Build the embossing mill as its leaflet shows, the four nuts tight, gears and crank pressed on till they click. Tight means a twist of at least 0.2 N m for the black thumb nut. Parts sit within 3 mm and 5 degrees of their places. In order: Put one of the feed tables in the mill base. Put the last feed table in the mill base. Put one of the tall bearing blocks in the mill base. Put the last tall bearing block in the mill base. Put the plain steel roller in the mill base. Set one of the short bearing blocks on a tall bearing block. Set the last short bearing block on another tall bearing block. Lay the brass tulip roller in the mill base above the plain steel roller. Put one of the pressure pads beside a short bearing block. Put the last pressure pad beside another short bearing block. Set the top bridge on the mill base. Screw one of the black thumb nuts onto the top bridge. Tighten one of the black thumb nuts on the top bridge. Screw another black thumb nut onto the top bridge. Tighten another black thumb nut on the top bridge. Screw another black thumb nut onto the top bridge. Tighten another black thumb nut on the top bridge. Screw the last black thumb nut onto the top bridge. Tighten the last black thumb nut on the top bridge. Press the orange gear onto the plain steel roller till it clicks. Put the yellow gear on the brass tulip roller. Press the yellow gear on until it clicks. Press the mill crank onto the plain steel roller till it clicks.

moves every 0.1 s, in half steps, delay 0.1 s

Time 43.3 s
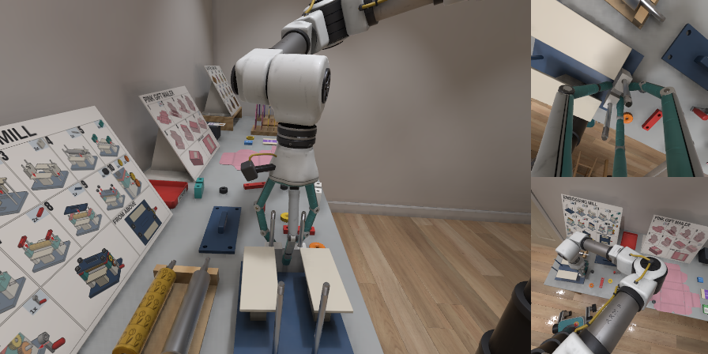C522 R514575351500600500498500600027t500477700i516510698m485510698e537471431

Rt500491500i512506501m487506501
hold
hold
hold
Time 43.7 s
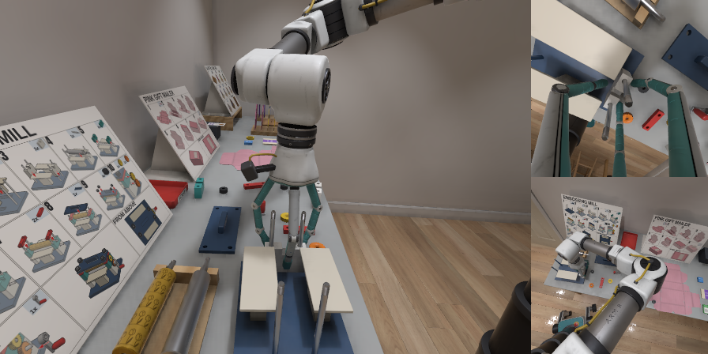C522 R514575351500600500498500600051t500468700i527516699m472516699e537471431

hold
R503482499
R503454499
R502418501
R502384501500502500500e503450524
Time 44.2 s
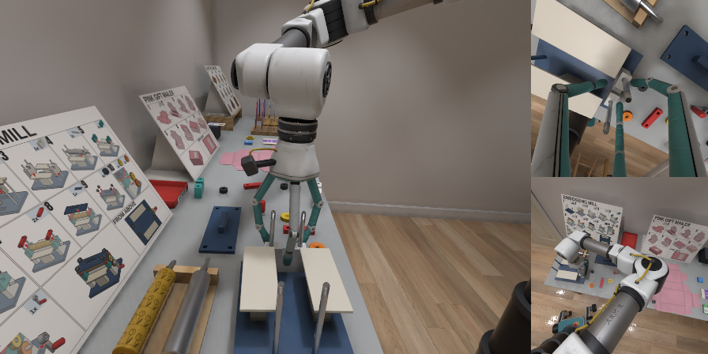C522 R514572351500600500498500600052t500467700i528516699m472516699e537470431

R509368516500512500500e513444539
R517368539500530500500e528442556
R532390572501552498500e552448581
R545424602501572498500e577454601
